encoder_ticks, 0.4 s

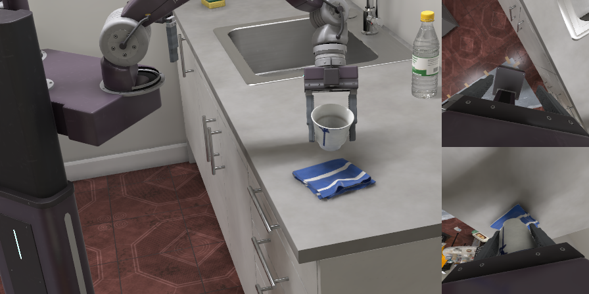R joints 56 48 86 -39 57 -60, 184 -615 79, -47 -24 -85, 48 -87 -2, 73. L joints -36 24 109 0 47 36, 344 -24 128, 0 0 -100, 0 -100 0, 110. Torso joints 733. Camera -1067 -1239 787, 72 53 -46, 55 -83 -9
2682,2599,3029,1602,2694,1369,73,1633,2320,3293,2049,2579,2462,110,733

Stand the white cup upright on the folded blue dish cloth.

2705,2659,3042,1456,2697,1502,63,1634,2320,3294,2049,2579,2462,110,733
